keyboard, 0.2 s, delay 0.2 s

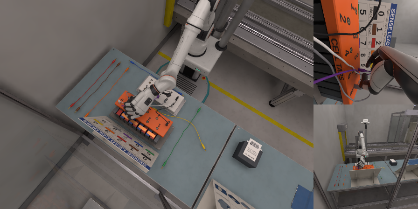R -122 957 335, -78 60 15, -25 -9 -97, 13, tips 24 42 155, 24 91 156, 9 62 101, -14 58 89, -31 56 81. Base. Camera 1113, 5 94 35, 100 -5 0

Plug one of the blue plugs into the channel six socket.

> x1 middle 0 0 1 ring 0 0 1 little 1 -1 1
